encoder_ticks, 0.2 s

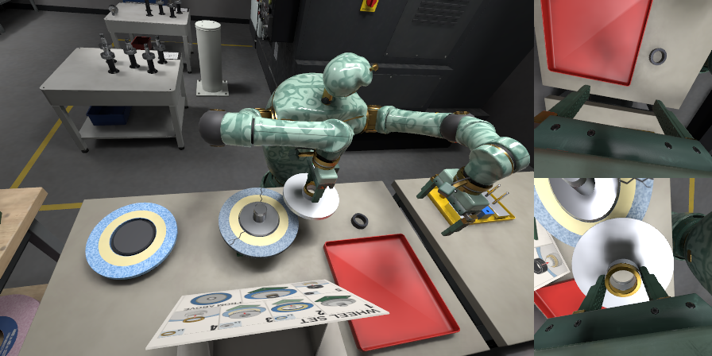R joints 141 35 -96 112 -96 114 -48, 439 -128 184, -1 -1 -100, -100 7 1, 58. L joints 135 23 -97 65 -115 134 81, 595 166 230, -2 -1 -100, -100 6 2, 110. Torso joints 184. Base. Camera 848 -418 731, -64 22 -74, 21 97 10
3652,2450,954,3318,956,3350,1502,58,3587,2313,941,2793,737,3570,2966,110,184,0,0,2048

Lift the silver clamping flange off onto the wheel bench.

3615,2372,974,3312,962,3302,1594,48,3587,2314,942,2795,737,3569,2968,110,184,0,0,2048
